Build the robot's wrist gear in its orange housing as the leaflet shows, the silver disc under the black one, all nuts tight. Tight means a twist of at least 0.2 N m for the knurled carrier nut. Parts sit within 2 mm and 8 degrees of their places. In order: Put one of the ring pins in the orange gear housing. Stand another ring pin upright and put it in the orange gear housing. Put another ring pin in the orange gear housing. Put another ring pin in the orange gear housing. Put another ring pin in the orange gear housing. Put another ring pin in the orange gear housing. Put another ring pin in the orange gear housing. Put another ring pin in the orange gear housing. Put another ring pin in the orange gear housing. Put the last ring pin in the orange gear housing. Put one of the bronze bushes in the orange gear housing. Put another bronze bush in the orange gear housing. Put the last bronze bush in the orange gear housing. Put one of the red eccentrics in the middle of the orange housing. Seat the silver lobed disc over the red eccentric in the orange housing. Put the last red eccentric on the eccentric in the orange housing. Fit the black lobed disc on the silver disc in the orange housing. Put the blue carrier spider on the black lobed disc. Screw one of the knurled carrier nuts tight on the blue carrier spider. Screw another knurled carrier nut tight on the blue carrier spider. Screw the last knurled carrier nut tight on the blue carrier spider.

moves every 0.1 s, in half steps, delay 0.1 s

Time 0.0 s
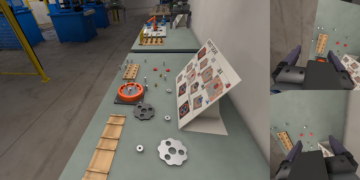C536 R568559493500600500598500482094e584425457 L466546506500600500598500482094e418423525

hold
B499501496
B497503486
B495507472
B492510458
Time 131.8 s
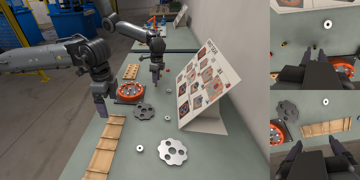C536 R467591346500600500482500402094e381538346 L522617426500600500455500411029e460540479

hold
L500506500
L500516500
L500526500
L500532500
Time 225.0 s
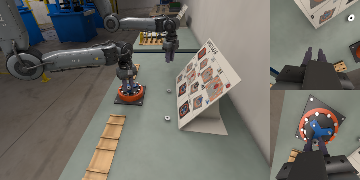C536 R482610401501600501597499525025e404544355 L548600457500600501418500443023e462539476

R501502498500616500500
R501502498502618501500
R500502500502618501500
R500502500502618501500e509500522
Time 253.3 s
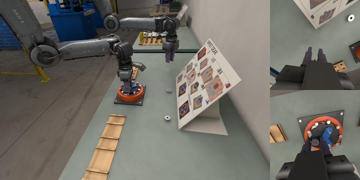C536 R482611401501600501516499599034e409542375 L548600456500600501418500443023e462539476

R500500500500454500500e499504466
R502500501500412500500
R499500497498394499500
R499500502500390500500
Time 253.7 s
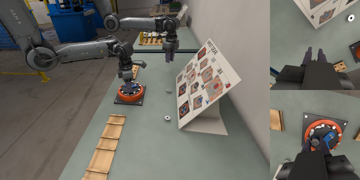C536 R482612401501600500461500592032e408544366 L548600456500600500418500443023e462539476

R499500502500392500500
R500498500501392498500
R498500499500392500500
R498500499500394500500
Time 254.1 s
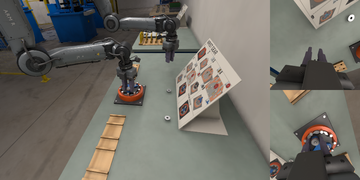C536 R482612401500600500405501532032e406544360 L548600456500600500418500443023e462539476

R500500500502394501500
R498500499502400501468
R499500502500438500500
hold
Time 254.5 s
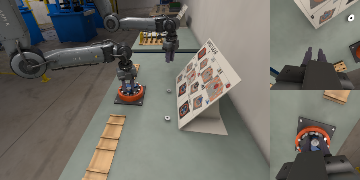C536 R482611401500600500406500465032e405544357 L548600456500600500418500443023e462539476

hold
hold
hold
R501500498500504500500
R501500498500528500500
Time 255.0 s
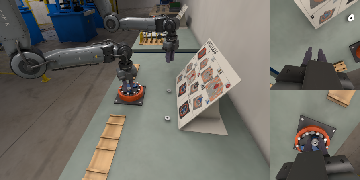C536 R482612401500600500406500465024e405544357 L548600456500600501418500443023e462539476

R500500500500556500500
R499500502500568500500
R499500502501566498500
R500500500501540498500
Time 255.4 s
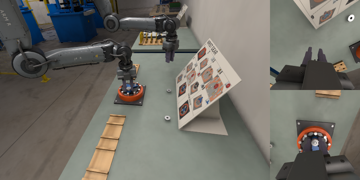C536 R482612401500600500400500504026e405544359 L548600456500600501418500443023e462539476

R501500498500514500500
hold
hold
hold
hold
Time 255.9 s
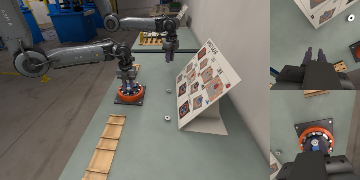C536 R482612401501600500401500516025e406544359 L548600457500600501418500443023e462539476

R501500498
hold
R501500496
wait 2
R501500496500530500500
R501500496500558500500
R503500499500568500500e504500508
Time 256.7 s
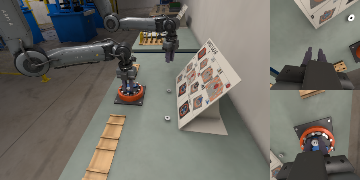C536 R482612400500600500407500537025e406544361 L548600456500600500418500443023e462539476

R504500501500564500500
R504500501500542500500
hold
hold
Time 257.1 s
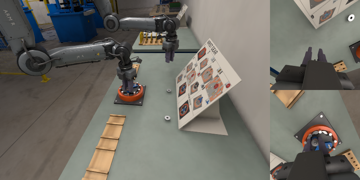C536 R482612401500600500422500563025e407544362 L548600456500600501418500443023e462539476

R503500499501530498500
R503500499501560498500
R504500499500570500500
R504500499500564500500
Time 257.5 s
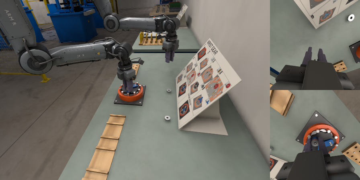C536 R482612401500600501449499586025e407544365 L548600457500600501418500443023e462539476

R503500497498538499500
R501500496498516499500
hold
R501500498500502500500
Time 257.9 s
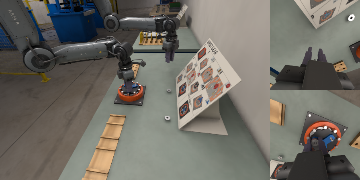C536 R482612401501600501464500593025e408543367 L548600457500600501418500443023e462539476

hold
R503500497500506500500
R503500497500530500500
R503500497500556500500
R503500497500568500500e506498527
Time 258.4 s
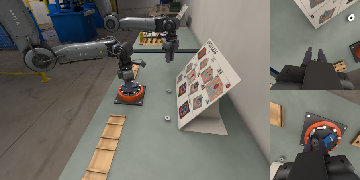C536 R482612401501600501485499599026e408543371 L548600457500600501418500443023e462539476

R501500496500564500500
R499500496498538499500
R499500497499514502500
hold
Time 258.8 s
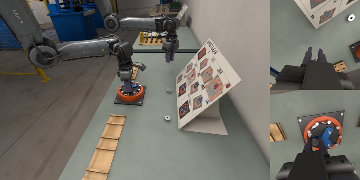C536 R482612401501600501515499599024e409543374 L548600457500600501418500443023e462539476

hold
R499500497498502499510
R499500497498502499508
R499500497500502500500
